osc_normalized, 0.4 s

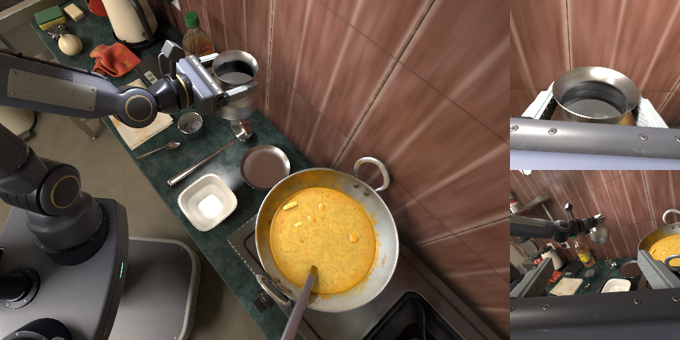R 348 -61 427, 21 97 -7, 92 -22 -33, 110. L 447 450 351, 74 62 -26, 65 -76 0, 85. Camera 520 28 841, -4 39 -92, 100 8 0

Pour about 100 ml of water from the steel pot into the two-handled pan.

[0.000, 0.000, 0.000, 0.000, 0.000, 0.000, -1.00, 0.352, -0.470, 0.154, 0.094, 0.076, -0.229, -0.38]
